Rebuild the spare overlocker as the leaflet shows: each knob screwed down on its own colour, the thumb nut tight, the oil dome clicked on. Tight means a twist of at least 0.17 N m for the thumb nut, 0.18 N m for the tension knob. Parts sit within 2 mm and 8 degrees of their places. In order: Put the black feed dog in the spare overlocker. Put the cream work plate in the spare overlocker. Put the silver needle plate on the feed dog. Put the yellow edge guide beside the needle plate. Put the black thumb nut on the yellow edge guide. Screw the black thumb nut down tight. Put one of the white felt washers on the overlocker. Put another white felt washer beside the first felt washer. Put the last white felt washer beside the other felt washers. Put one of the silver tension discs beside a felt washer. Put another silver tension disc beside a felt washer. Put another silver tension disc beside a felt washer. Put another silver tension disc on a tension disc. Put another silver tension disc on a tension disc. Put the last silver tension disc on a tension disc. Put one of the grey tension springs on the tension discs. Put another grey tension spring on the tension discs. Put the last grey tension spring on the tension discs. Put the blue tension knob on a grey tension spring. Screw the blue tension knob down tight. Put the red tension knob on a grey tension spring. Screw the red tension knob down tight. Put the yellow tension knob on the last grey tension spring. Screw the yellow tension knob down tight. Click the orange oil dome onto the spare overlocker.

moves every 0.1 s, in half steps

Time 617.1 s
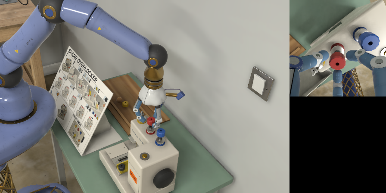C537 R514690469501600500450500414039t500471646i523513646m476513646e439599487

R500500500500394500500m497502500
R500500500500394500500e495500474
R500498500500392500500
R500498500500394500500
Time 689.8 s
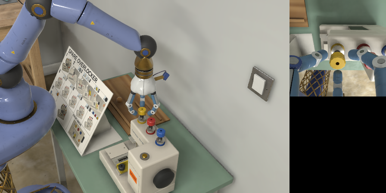C537 R506690483501600500511500401043t500471647i526515647m475515647e432594483

R500500500500394500500e499504474
R500498500500394500500
R500498498500392500500
R500500500500392500500
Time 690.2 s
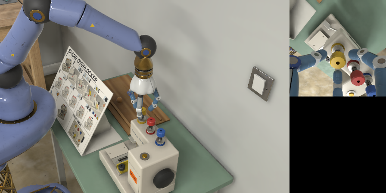C537 R506690484501600501580500440044t500470646i526515647m474515647e431595478

R500500500500394500500e501510472
R500500500500394500500
R500500500500392500500
R500500502500392500500
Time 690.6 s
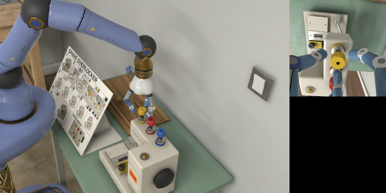C537 R506690484500600501598500519044t500470646i526515647m474515647e431597472

R500500500500394500500e503512468
R500500500500394500500
R500500500500392500500
R500500502500392500500e503516470
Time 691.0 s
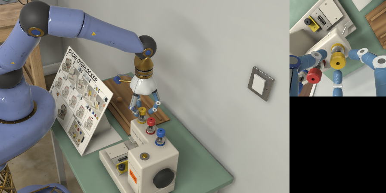C537 R505690484499600501554500584044t500470646i526515647m474515647e431599466

R498500502500392500500
R498500500498394500500t500502500i498499500m502499500
R500500500498394500500t500503499i496497498m505497498e505522466
R500502500500392500500t500511497i487492495m514492495
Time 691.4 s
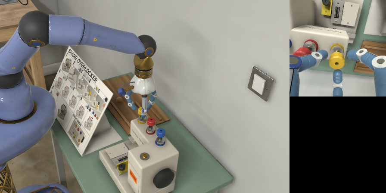C537 R505690484499600499475500597037t500473646i523513646m477513646e432603459

R500500498500392500500t500502499i498499499m503498499
R500498500500392500500t500507498i491495497m509495497
R502498500500392500500t500496502i505503503m495504502e507530468
R500500498500400500500t500496502
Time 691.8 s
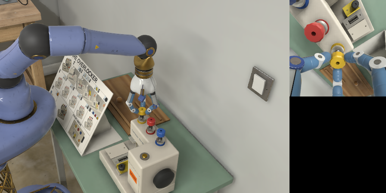C537 R506690483500600499412500548030t500476645i519512645m480511645e433609452

R500500500500438500500i507503503m493505503
Ri503502501m497502501
R500500502500498500500i501500500m499500500
R500500500500500500500t500503500i497498500m503498500
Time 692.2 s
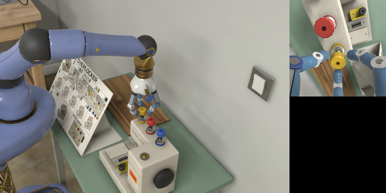C537 R506690483500600499405500531038t500473647i524514647m476514647e434611450

Rt500505500i495497500m505497500
Rt500505500
Rt500505500i495497500m505497500
Rt500504499i494497498m506496498
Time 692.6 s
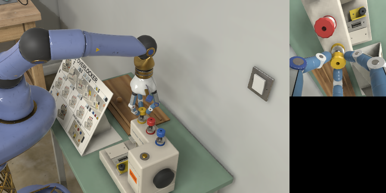C537 R506690483500600499405500531026t500479647i518510647m481511647e434611450

Rt500512495i485491492m516491492
Rt500515493i481489489m519489489
Rt500513494i484491491m516490491
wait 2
R500498500500546500500i484491491
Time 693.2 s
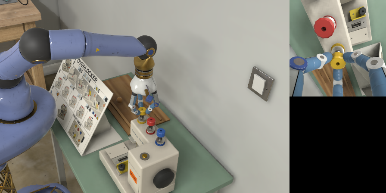C537 R506690483500600499407500536023t500480646i517509646m483510646e434611450

R500498500500592500500
R500498500500606500500e493476526
R498498500500608500500
R500498500500606500500
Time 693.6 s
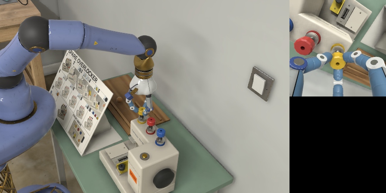C537 R505690484500600500461500592022t500480646i517509646m484510646e432606456

R500498500500608500500
R500498500500608500500e497482528
R498498500500606500500t500513494m516489491
R498498500500606500500
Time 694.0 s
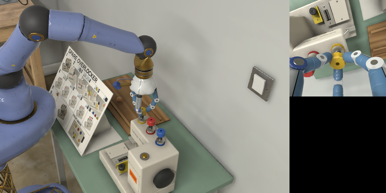C537 R505690484500600500541500591022t500481646i517509646m484510646e432601463

R498498500500608500500
R500498500500608500500
R500498500502606500500e499490522
R498498500502608500500m515488490
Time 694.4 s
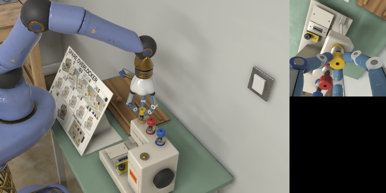C537 R506690484500600501595500532022t500481646i517509646m484510646e431598470

R498498500500608500500
R500498500500608500500
R500498500500608500500e501494522
R500498500500608500500t500514493i482491490m516487490
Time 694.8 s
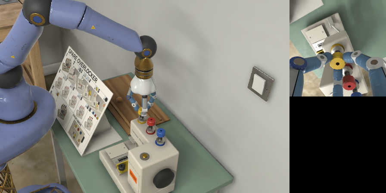C537 R506691484500600501588500452022t500481646i517509646m484510646e432596475

R500498500500606500500
R500498500500608500500t500515493m517487490
R500498500500608500500m517486489
R500498500500606500500e499496518
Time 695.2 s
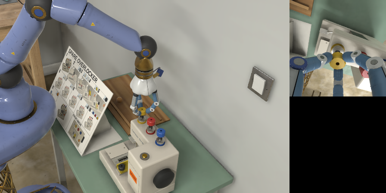C537 R507691484501600501525501403022t500481646i517508646m484511646e432595481

R500498500500608500500
R500498500500608500500
R500498500498608500500i480494490m515484490
R500498500500608500500e499498518
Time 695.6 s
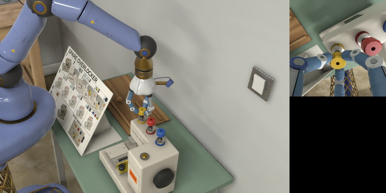C537 R506691483501600500446500416022t500481646i519505646m486513646e432594486

R500498500500600500500t500514493i478498490m512481490
R500498500500564500500
Rt500513494i477502491m510481491
R500498498500506500500
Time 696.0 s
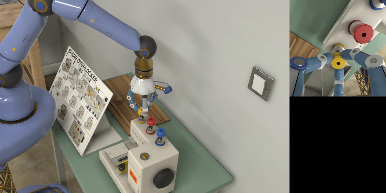C537 R506691483501600500419501442022t500481646i520504646m485511646e432594488

Ri476503491
hold
Rt500509496i482500493m510489494
Rt500503499i494500498m503495498
Rt500499500i501500500m499500500
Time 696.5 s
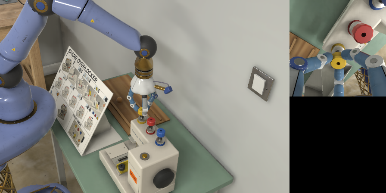C537 R506690483501600500418501442023t500481646i520504646m485512646e432594488

Rt500499500i501501500m499500500
Rt500499500i501502500m499500500
Rt500498500i502502500m498500500
Rt500495499i505504500m494502499
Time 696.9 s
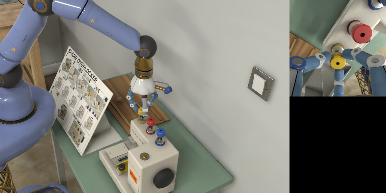C537 R506690483501600500418501443029t500478646i522506646m482513646e432594488

Rt500491500i505507501m492503500
Rt500494500i504507500m493502500
Ri501506501
R500502500
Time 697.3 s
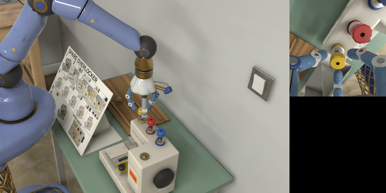C537 R506690483501600500418501443042t500471646i526513647m475515646e432594488

Rt500499500i500502500
hold
hold
R498472502500498500500t500501500i499500500
R498450508500494500500t500507498i490495497m509494497
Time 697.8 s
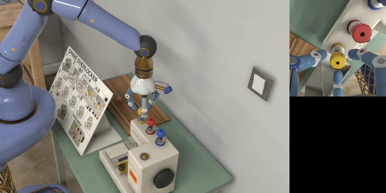C537 R506688483501600500418501442043t500470646i526514646m475515646e431593488

R491454524500484500500t500501500i498499500m501499500
R486472542500472500500t500503500i495497499m504497499
R484492555498464500500t500513496i484491493m515491493
R481506565500462502500t500501500i498499500m501499500
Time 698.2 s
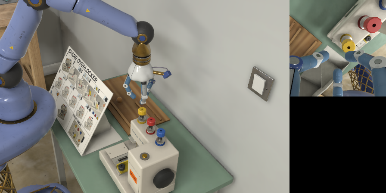C537 R504682491502600499431501428026t500477645i517510644m482510644e427590491

R479520571500464502500t500497502i506503503m495503503
R477532573500464500500i511506504e500498510
R477540577500464500500
R479546579502464500500t500499500
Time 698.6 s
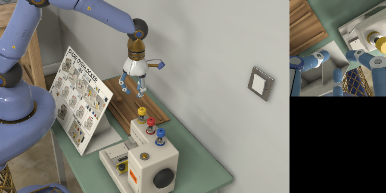C537 R499688508501600499453500412035t500474647i522513646m478513647e427590494

R479552581502464500500
R479556581500464500500
R479558583500464500500
R481558583502464500500
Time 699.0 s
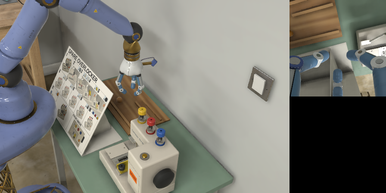C537 R495701526501600499480500402037t500474646i523513646m477513647e432593500

R479558583502464500500
R475558583502464498500e531526531
R473558581502464498500e531528533
R475558581500464500500e531534539
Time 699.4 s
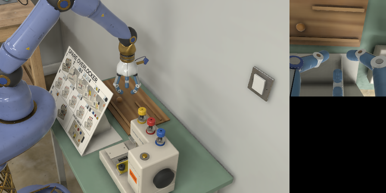C537 R490714545501600500508500400037t500474646i523513646m477513647e439599507

R477556581500464500500e530536543
R475556581502464498500e526538547
R475560575502464498500
R475562567500464500500
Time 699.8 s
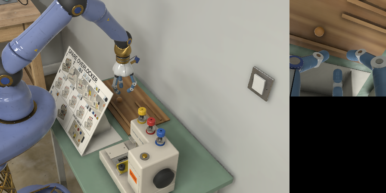C537 R485725561501600500531500405037t500474646i523513646m477513647e446608518

R482560561500464500500
R486560556502464498500
R490558540502472498500
R495554524502480500500
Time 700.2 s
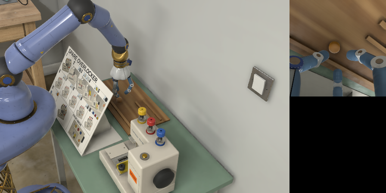C537 R481740575500600500557500418037t500474646i523513646m477513647e450619528

R500532510502488500500
R500510502
hold
hold
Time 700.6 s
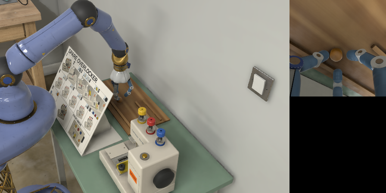C537 R481745576500600501562500421037t500474646i523513646m477513647e452622529

R500500498
hold
R498506500
R496518500
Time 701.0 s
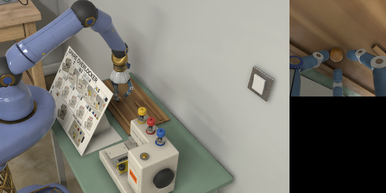C537 R481746576500600501562501421037t500474646i523513646m477513647e452623529

R494524500e508516504
R496522500
R498516498
R498510500
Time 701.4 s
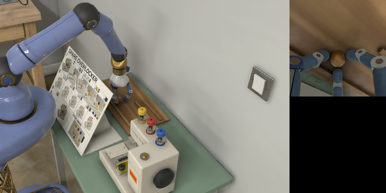C537 R480750576500600501562501421037t500474646i523513646m477513647e453625530

R498506500
hold
hold
Rt500502500i498499500m503498500
Rt500505500i496498500m505497500
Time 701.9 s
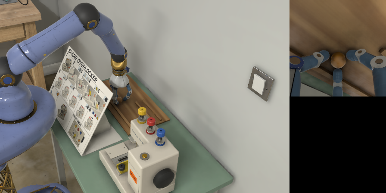C537 R480751576500600501562501421034t500475646i522513646m478512647e453626531

hold
Rt500505500i496498500m505497500
Rt500505500i496498500m505497500
Rt500505500i496498500m505497500
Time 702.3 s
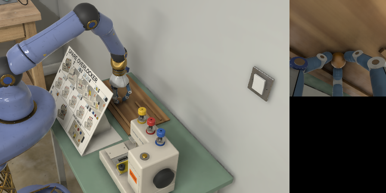C537 R480751576500600501562501421024t500480647i519511647m483510647e453626531

Rt500501499i498499499m503499498
Rt500504498i494497497m507496496
Rt500507496i490494495m510494494
Rt500509496i489494494m511494494
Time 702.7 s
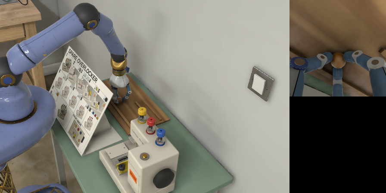C537 R480751576500600501562501421022t500481646i518510646m484509646e453626531

Ri490494495
R502494500t500508497
R502486500
R500480498
